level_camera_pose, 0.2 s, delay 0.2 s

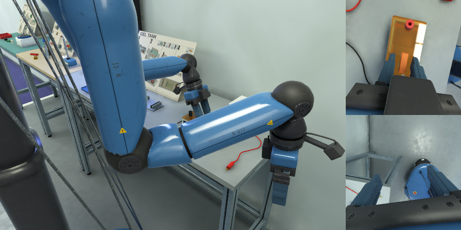R 244 458 431, 11 99 2, -42 6 -91, 94. L 111 544 858, 30 91 -30, -70 0 -71, 34. Base. Camera 619, -1 52 85, 100 3 0
R561615358511599502458506409094 L528636464530591470430500429034 B500500500

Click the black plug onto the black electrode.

L527633465530591470430500429034
